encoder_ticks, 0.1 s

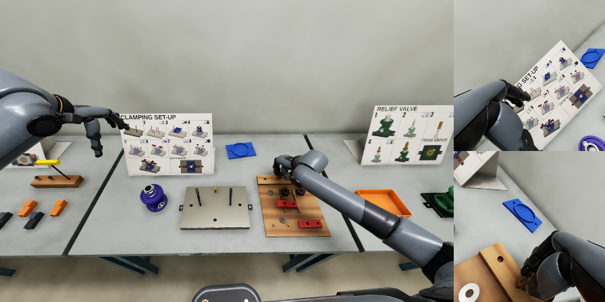R joints 11 55 -35 106 35 -47 27, 558 -269 57, 0 0 -100, 96 29 0, 2, tips 17 36 123, 24 52 124, 6 57 125, -13 40 60. L joints 9 78 3 129 71 -74 29, 522 317 345, 0 0 -100, -98 22 0, 96, tips 17 13 122, 29 -106 123, 6 -107 125, -18 -107 121. Torso joints 789. Base. Head -4 47. Camera 130 -5 686, 68 -4 -73, -6 -100 0
2171,2677,1652,3255,2448,1514,2350,2,17,36,123,24,52,124,6,57,125,-13,40,60,2155,2939,2085,3512,2855,1203,2378,96,17,13,122,29,-106,123,6,-107,125,-18,-107,121,789,0,0,2048,2006,2582

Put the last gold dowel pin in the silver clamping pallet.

2172,2693,1663,3279,2461,1496,2355,0,17,43,121,24,50,122,6,51,123,-13,41,58,2155,2939,2085,3512,2855,1203,2377,96,17,13,122,29,-106,123,6,-107,125,-18,-107,121,789,0,0,2048,2005,2582
